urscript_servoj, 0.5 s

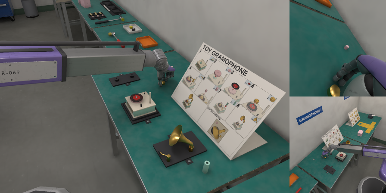R joints -9 75 300 25 -45 -43, 875 199 15, 0 0 -100, 78 62 0, 42, tips 15 18 122, 24 75 123, 6 76 123, -8 32 78, -18 32 70. Torso joints 712. Base. Camera 375 -658 692, 33 71 -62, 91 -42 -1
servoj([-0.1562, 1.3163, 0.300, 0.4349, -0.7807, -0.7459])
rq_move(140)
set_thumb([0.015, 0.018, 0.122])
set_index([0.024, 0.075, 0.123])
set_middle([0.006, 0.076, 0.123])
set_ring([-0.008, 0.032, 0.078])
set_little([-0.018, 0.032, 0.070])
set_torso([0.712])
set_base([0.000, 0.000, 0.0000])

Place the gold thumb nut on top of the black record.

servoj([-0.1578, 1.3149, 0.300, 0.4344, -0.7784, -0.7445])
rq_move(245)
set_thumb([0.017, 0.040, 0.118])
set_index([0.022, 0.059, 0.121])
set_middle([0.006, 0.062, 0.120])
set_ring([-0.008, 0.030, 0.072])
set_little([-0.016, 0.031, 0.064])
